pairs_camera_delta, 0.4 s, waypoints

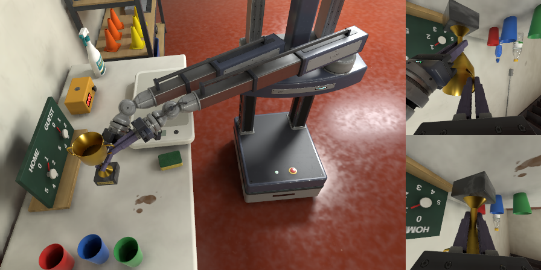R -375 117 1032, -40 92 -1, 86 37 -36, 15. L -304 49 957, -79 58 -22, 61 67 -42, 5. Camera 1017, -6 -62 -78

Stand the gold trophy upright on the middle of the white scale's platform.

R: position x=+0 y=-4 z=+2 rotation rx=+0.0 ry=+0.7 rz=+0.8 grip=-15 | L: position x=+1 y=-2 z=+3 rotation rx=+0.0 ry=+0.7 rz=+0.8 grip=-5
